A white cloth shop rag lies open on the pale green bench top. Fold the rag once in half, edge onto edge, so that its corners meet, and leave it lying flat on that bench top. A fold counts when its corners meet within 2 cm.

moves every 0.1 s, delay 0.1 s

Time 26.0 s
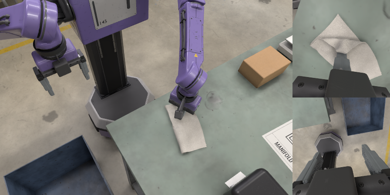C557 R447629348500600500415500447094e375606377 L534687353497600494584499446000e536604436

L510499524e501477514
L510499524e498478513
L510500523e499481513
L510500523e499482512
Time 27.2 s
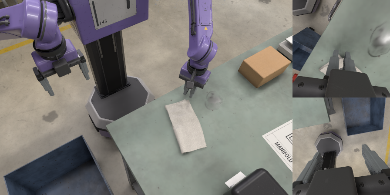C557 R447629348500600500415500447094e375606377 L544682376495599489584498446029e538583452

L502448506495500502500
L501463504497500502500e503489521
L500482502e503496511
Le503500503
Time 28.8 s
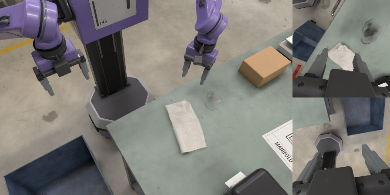C557 R447629348500600500415500447094e375606377 L545664379492598482584497446060e540575465

done
